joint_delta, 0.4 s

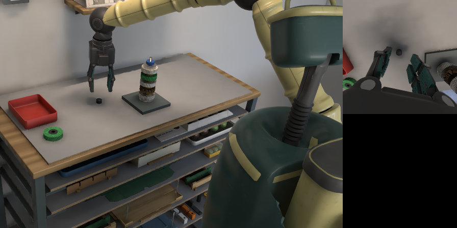R joints 143 -14 38 81 -14 -62 57, 712 229 83, 0 0 -100, -21 -98 0, 50. Torso joints 455. Camera -475 658 756, 73 -45 -52, -46 -88 12

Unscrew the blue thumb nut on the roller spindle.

R536506497485527457638500 T499
